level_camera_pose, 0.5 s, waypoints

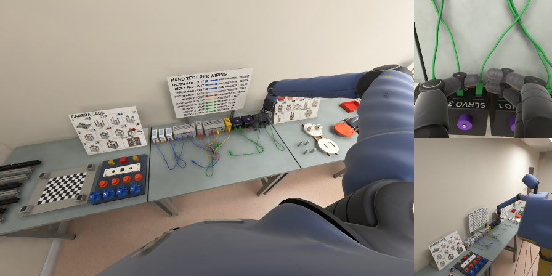R 414 836 747, 0 100 0, -98 0 -20, 12, tips 0 -18 159, 15 16 160, -15 17 160. Base. Head -12 52. Camera 878, 0 79 61, 100 0 0
R604709437500600500402500480012t500500500i500500500m500500500 B500500500 E500500

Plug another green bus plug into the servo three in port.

R603709439500600500402500480012
